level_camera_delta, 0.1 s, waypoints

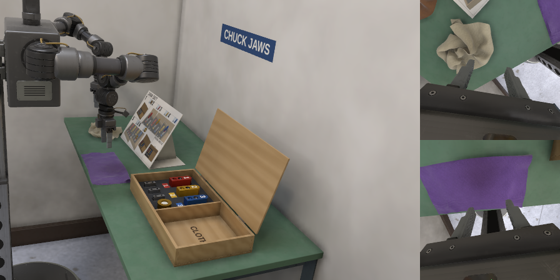R -374 734 1768, 3 100 0, 53 -1 -85, 60. L -494 685 2164, 3 100 1, -40 2 -92, 60. Base. Camera 880, 4 35 93, 99 -12 0

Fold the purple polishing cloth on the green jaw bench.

R501495507500511502500 L501493515500495502500 B500500500
